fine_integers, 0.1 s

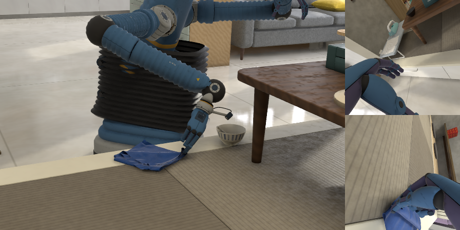R 482 -862 33, -44 -1 -90, 14 -99 -5, 0, tips 17 35 144, 15 50 143, 7 35 73, -9 33 63. L 703 -28 426, 0 0 -100, -100 0 0, 116, tips 15 27 139, 23 -111 142, 6 -111 142, -10 -112 137. Camera 993 -2520 749, -31 90 -32, 94 33 2
48158,-86179,3274,-30308,-2376,7075,0,1672,3486,14385,1534,5021,14330,677,3487,7301,-887,3340,6291,70318,-2814,42615,22202,-22199,-6,11620,1518,2683,13881,2302,-11088,14217,602,-11090,14208,-1048,-11159,13743

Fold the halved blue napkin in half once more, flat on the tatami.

48144,-86117,2633,-30312,-2387,7073,0,1540,4009,14355,1604,4402,14104,735,3495,7258,-888,3329,6237,70312,-2770,42624,22209,-22186,-12,11620,1518,2683,13881,2302,-11088,14217,602,-11090,14208,-1048,-11160,13743
